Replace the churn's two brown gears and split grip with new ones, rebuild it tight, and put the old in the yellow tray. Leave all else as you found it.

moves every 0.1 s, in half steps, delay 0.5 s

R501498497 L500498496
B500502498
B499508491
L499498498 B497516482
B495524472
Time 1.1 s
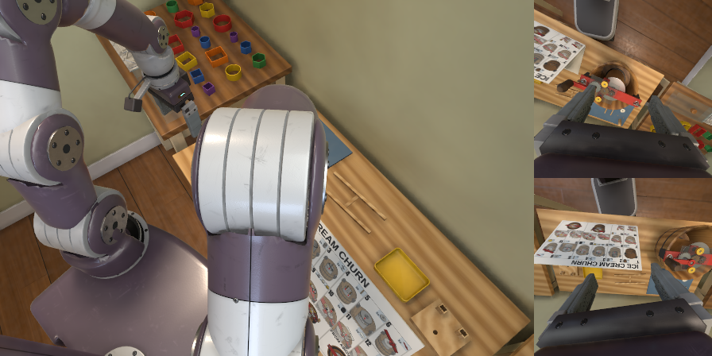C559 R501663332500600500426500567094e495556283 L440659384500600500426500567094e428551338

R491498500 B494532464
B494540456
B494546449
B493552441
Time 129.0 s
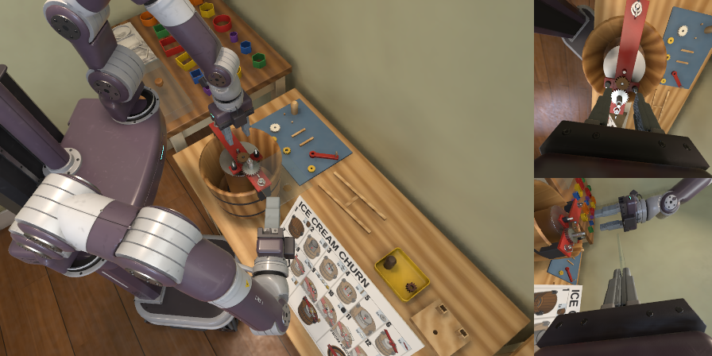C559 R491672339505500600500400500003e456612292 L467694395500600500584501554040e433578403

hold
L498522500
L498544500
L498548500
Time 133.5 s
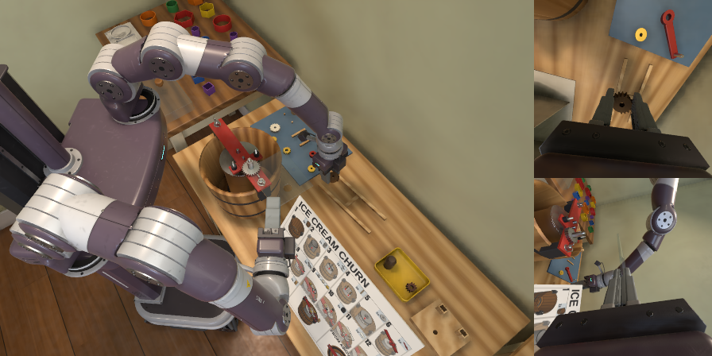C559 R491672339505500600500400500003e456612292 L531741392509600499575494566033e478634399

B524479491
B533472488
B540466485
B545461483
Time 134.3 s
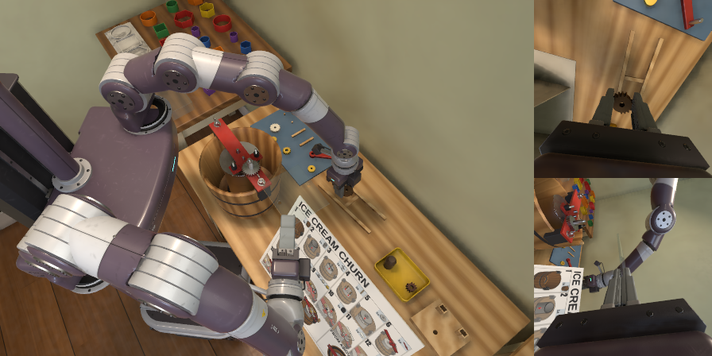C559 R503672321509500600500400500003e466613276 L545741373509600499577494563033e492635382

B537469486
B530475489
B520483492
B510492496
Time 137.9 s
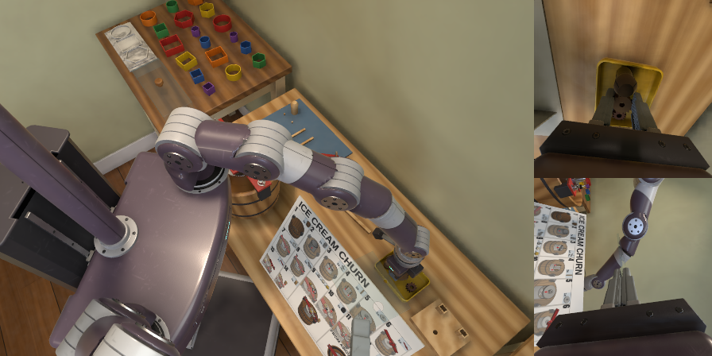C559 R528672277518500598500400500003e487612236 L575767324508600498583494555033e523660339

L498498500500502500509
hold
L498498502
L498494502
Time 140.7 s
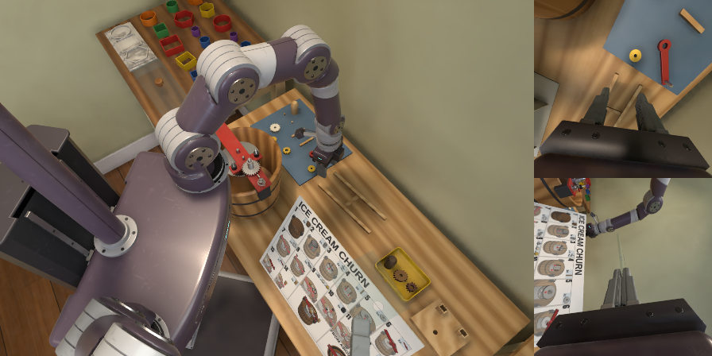C559 R528672278518500598500400500003e488612236 L526749410503600498554500584048e506625398

L419516607504476504500
L421516605502476502500
L430514595502478502500
L441510578502480502500
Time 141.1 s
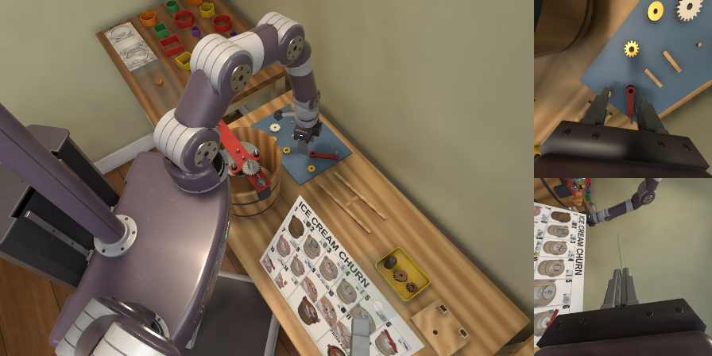C559 R528672278518500598500400500003e488612236 L511751433502600498537501593048e493629414

L456506554502486500500
L468504537504490500500
L483500519
hold
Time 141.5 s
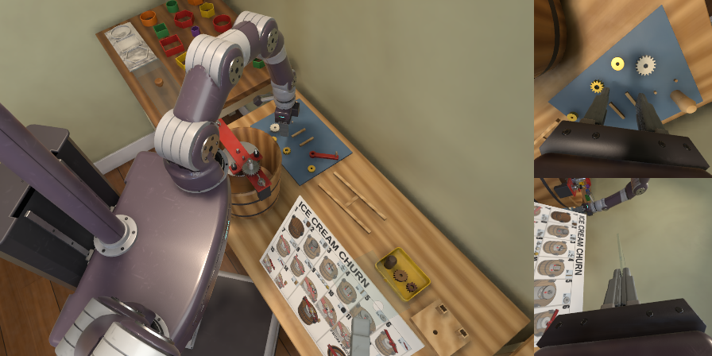C559 R528672278518500598500400500003e488613236 L495755455500600499521501598048e481636426

hold
L498498498500500500500
hold
L496502498
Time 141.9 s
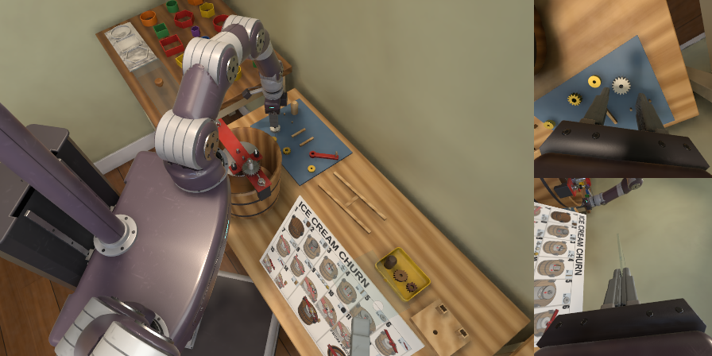C559 R528672278518500598500400500003e488613235 L489756464500600500513500599048e475640429

L492516496500504500500
L488530493500510500500
L486538491500512500500
L486540491500512500500
L492534496
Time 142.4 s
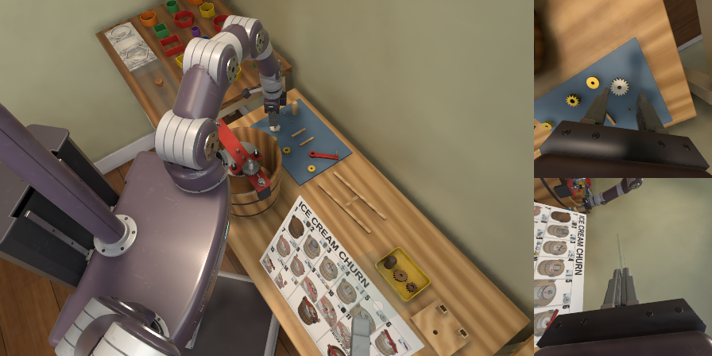C559 R528672278518500598500400500003e488613236 L489756464500600500513500599048e475640429

L496524498
L498512498
hold
hold
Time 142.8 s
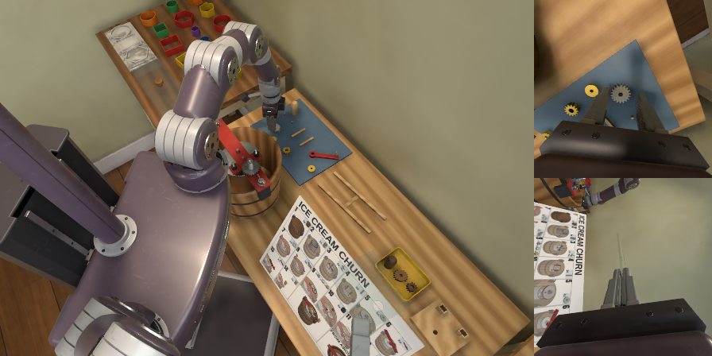C559 R528672278518500598500400500003e488613236 L486763463500600499520501598048e474647429

hold
L498498500500500500460
L498498500500500500460
L498498498500500500468
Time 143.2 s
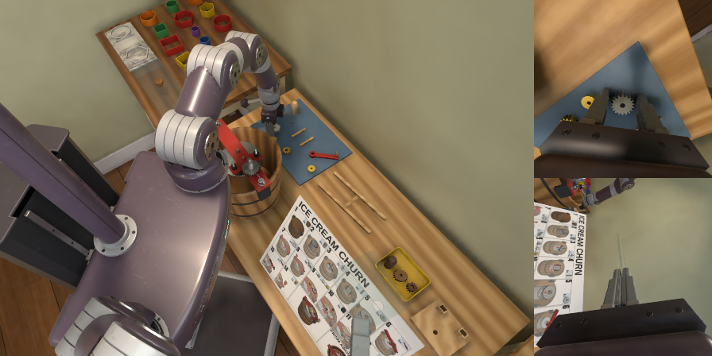C559 R528672278518500598500400500003e488613236 L486768462500600500522500598048e474651429

hold
L498496498
L498486500
L498474500
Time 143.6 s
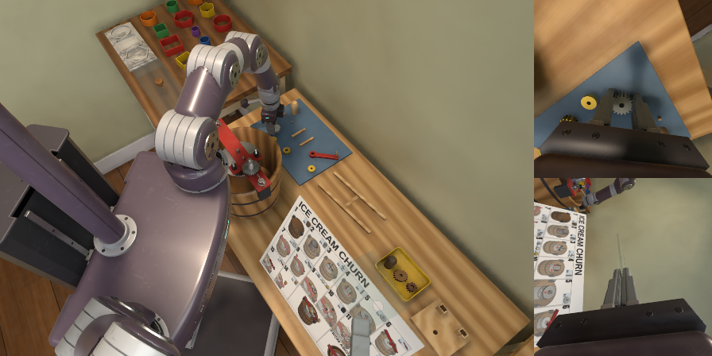C559 R528672278518500598500400500003e488613236 L486768462500600500522500598032e474651429

L498470498
L498470498
L498480498
hold
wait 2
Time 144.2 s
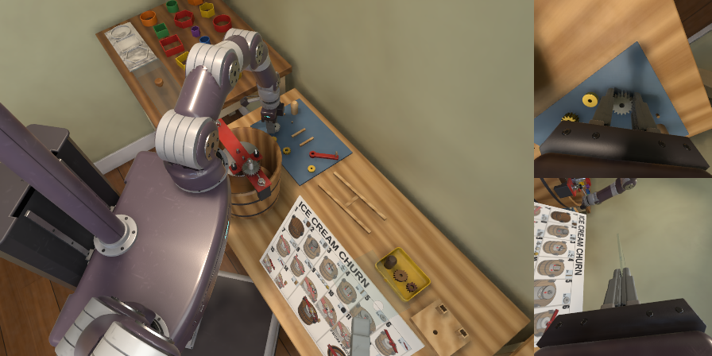C559 R528672278518500598500400500003e488613236 L486765462500600500522500598032e474646429

L500474492
L505450482
L520430457
L535420427500498500500
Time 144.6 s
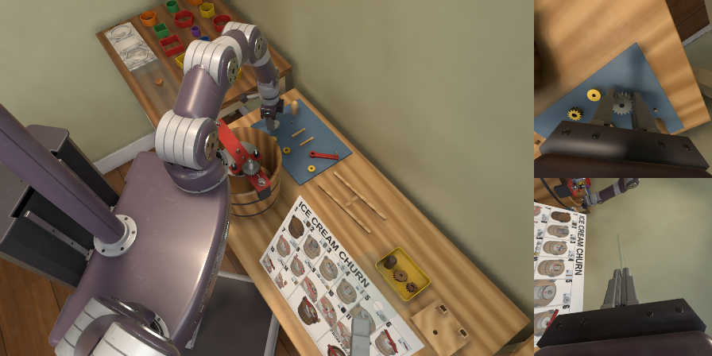C559 R528672278518500598500400500003e488613236 L486762462499600499522501598032e474644429

L544420406498500500500
L547424392
L545428388498506500500
L541430388498508500500
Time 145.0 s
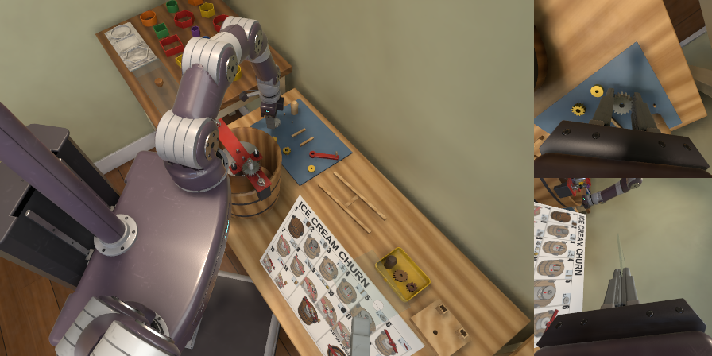C559 R528672278518500598500400500003e488613235 L487755460500600500522500598032e476634427

L533428387496510500500
L527426387496514500500
L523424383496516500500
L519426379496520500500
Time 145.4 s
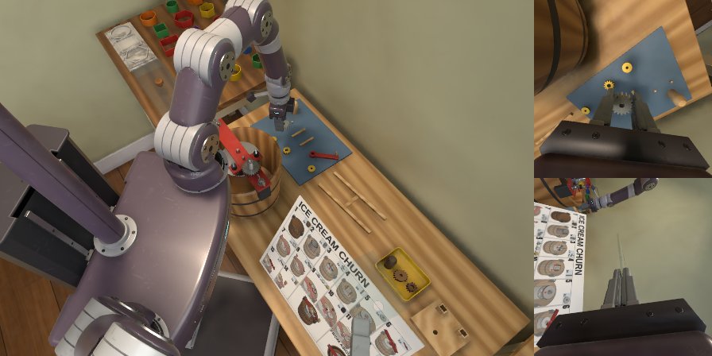C559 R528672278518500598500400500003e488613236 L497739439500600501522499598032e484615414

L515430377498524500500
L513434374498528500500
L511436372496532500500
L510436370496534500500
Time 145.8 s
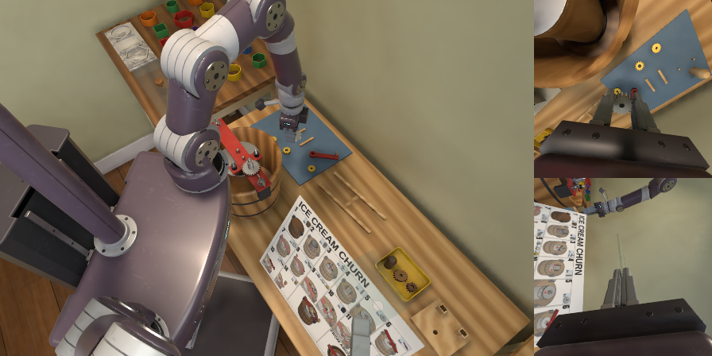C559 R528672278518500598500400500003e488613236 L505723416500600501531499595032e488598396

L509438372496536500500
L507438376496540502500
L505438374496544502500
Re498500500 L503440376494544502500e466468452
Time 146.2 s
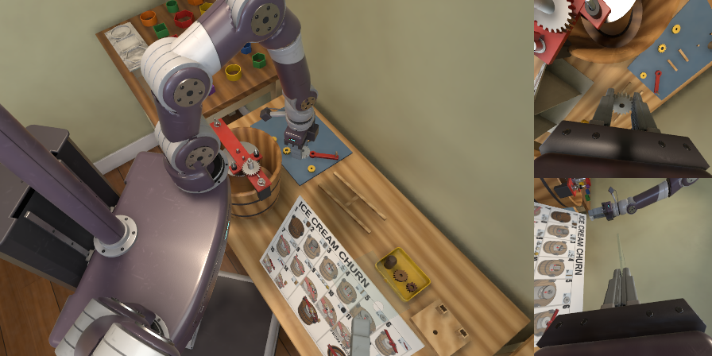C559 R528672278518500598500400500003e488613236 L508708389500600502548498588032e485584375

L505446386494542502500
L504456404496538502500
L503468430496528500500
L502480456496518500500
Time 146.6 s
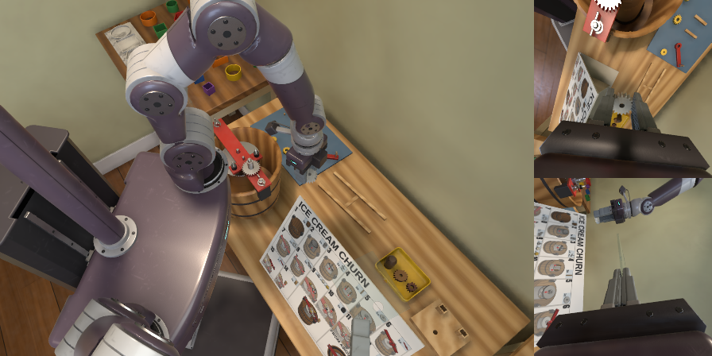C559 R528672277518500598500400500003e488613236 L511695362500600503570498571032e475576359

L501490478
L498496494
hold
hold
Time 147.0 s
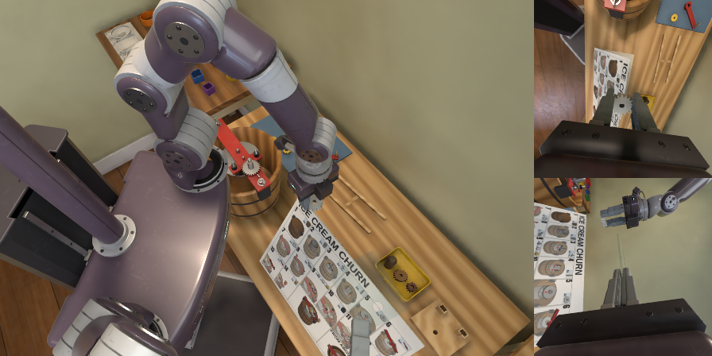C559 R528672277518500598500400500003e488613236 L512684340500600502588499548032e471572352

hold
B495504502
B486512506
B475520509
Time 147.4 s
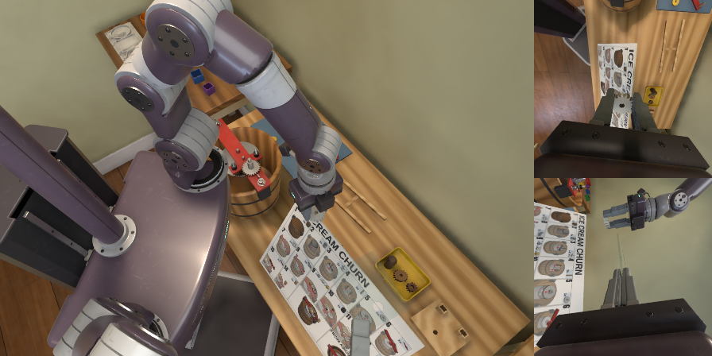C559 R528672277518500598500400500003e487613236 L512683336500600500590500543032e470572351

B466527513
B459533516
B454537517
B451539518
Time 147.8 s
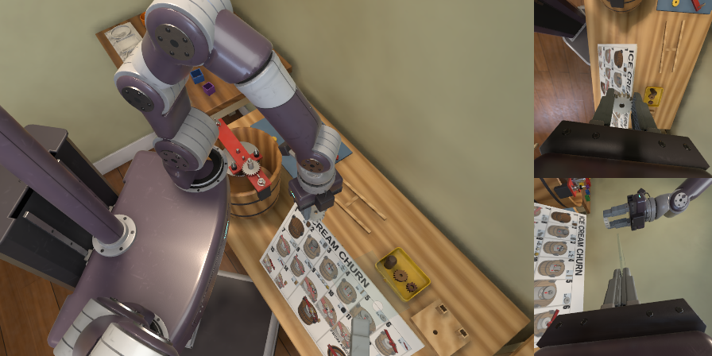C559 R527673279517500599501400499003e486612239 L511683338500600501590500544032e468572355

B451539519
B453537518
B457534517
B464529514
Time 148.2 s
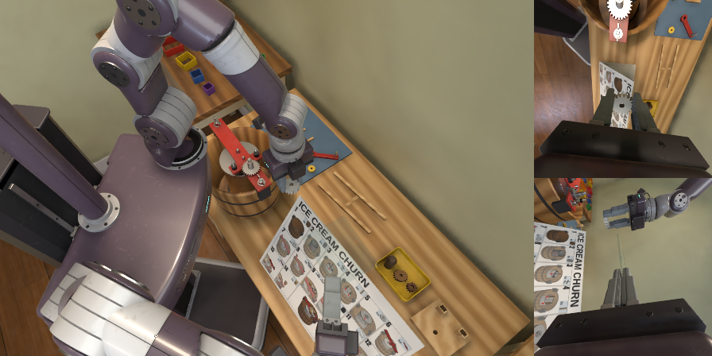C559 R514672303512500599500400500003e476612259 L495683360501600500588500548032e452572373

B473523511
B483515507
B493506503
hold
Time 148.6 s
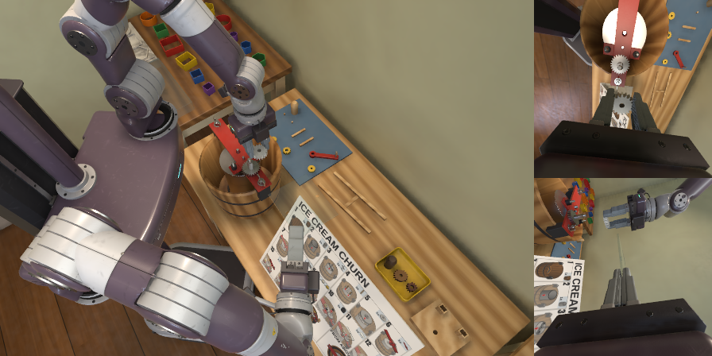C559 R498672327507500600500400500003e463613281 L476683384501600500585500552032e433572394

hold
hold
L495498505500500500500
hold
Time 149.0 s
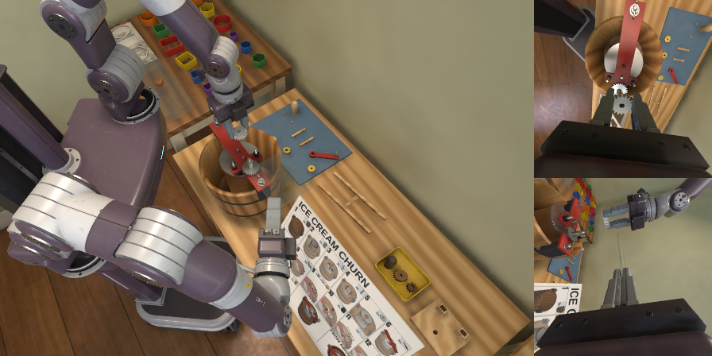C559 R491672338505500600500400500003e457613291 L468683394501600499584500554032e425572403

hold
hold
hold
L498496500
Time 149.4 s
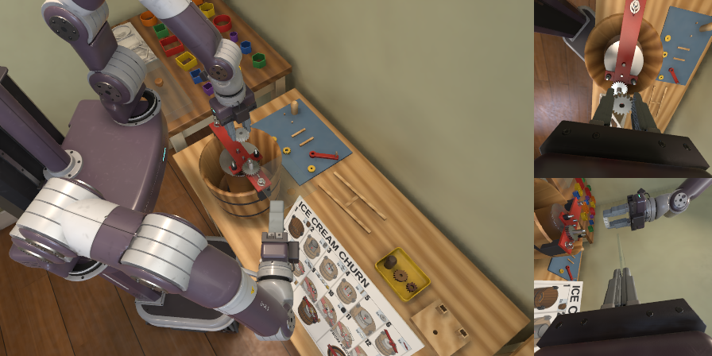C559 R492672337505500600500400500003e457613290 L469683393500600500584500554032e425572403

L496500501
L494526501
L494556501
L495572503
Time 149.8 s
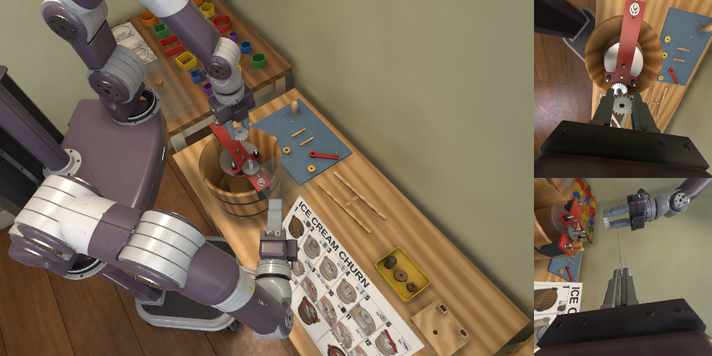C559 R492672337505500600500400500003e457613291 L469683393500600500584500554032e425572403

L495572503
L495556503
L495536503
L493516503
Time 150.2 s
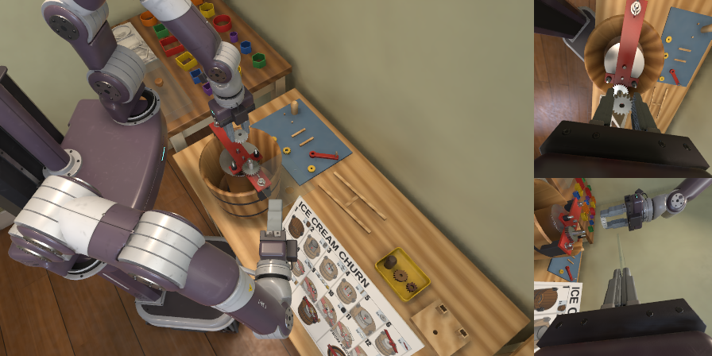C559 R492672337505500600500400500003e457613291 L468689393500600500584500554032e430574402

L496504501
hold
hold
L497514504
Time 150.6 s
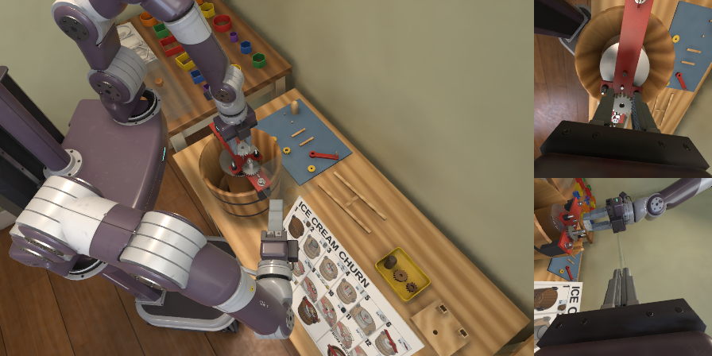C559 R492672337505500600500400500003e457613291 L468701394500600500584500554032e439581400

L495530505
L495532507
L495526505
L495522503
L496518501
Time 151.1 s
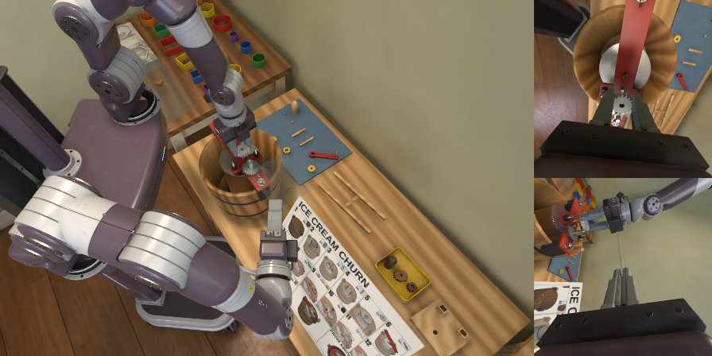C559 R492672337505500600500400500003e457613290 L468702394500600500584500554032e440582400

L498514500
L498512500
L498508500
hold
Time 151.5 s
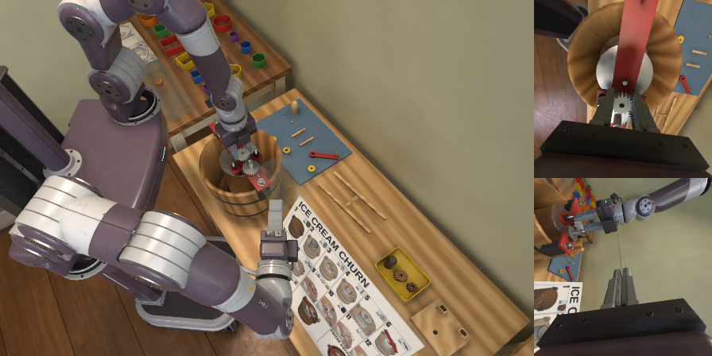C559 R492672337505500600500400500003e457613290 L467709395500600500584500554032e445586399

hold
L498498502500502500514
L498498502500502500506
L498498500500500500500
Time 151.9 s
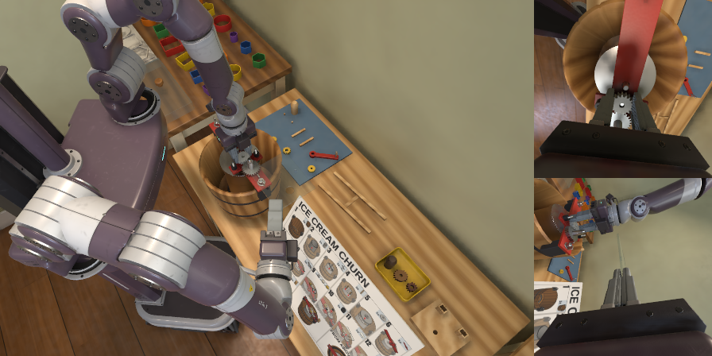C559 R492672337505500600500400500003e457613291 L467713395500600500584500554032e447589399

hold
L500496502
L498478502
L498458502500502500500
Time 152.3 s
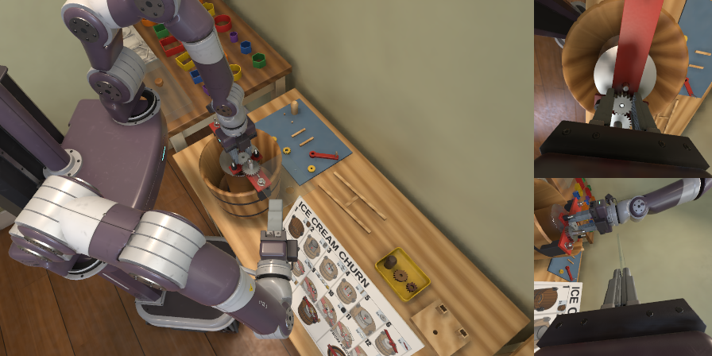C559 R492672337505500600500400500003e457613291 L467713395500600500584500554046e447588399

L506448511500510500500
L520448526500522500500
L544452552500540500500
L564466578500556502500
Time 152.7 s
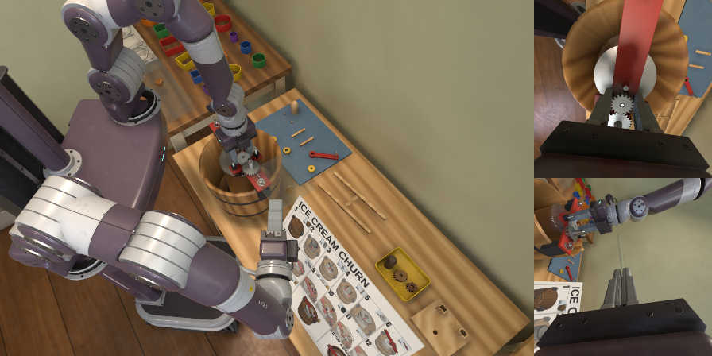C559 R492672337505500600500400500003e457613290 L467712395500600500584500554038e446587399

L575498594500566500500
L578532599502568500500
L570566589502562498500
L556592577502558498500
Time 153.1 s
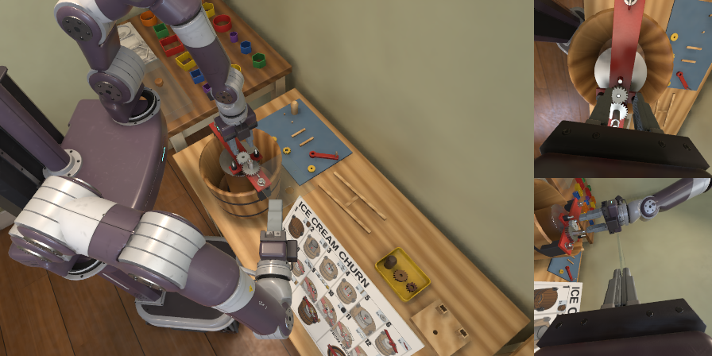C559 R492672337505500600500400500003e457613290 L470701398500600500590500543038e440581404

L543608566502554498500
L536618559503550496500
L528624548503542496500
L520630538503534496500
